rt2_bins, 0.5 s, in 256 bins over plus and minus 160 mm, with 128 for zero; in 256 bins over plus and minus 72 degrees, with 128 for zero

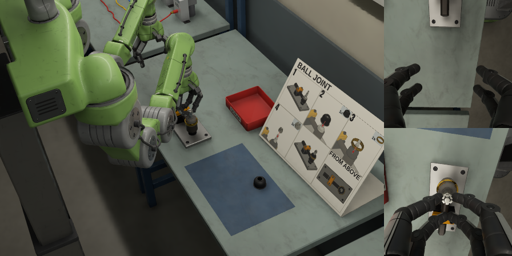R 422 223 115, 0 0 -100, -99 -16 0, 11, tips 18 -14 146, 18 13 145, -18 4 146, -18 -6 146. L 413 471 180, 0 -1 -100, -100 0 0, 90, tips 18 53 146, 18 -53 146, -18 -53 146, -18 53 146. Base. Camera -70 -1061 1260, 27 69 -67, 90 -43 -8

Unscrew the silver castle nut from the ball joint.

0 123 126 128 128 128 165 255 128 128 128 128 128 128 128 128 128 128 128 128 128 128 128 128 128 128 73 128 128 128 128 128 128 128 128 128 128 128 128 128 128 128
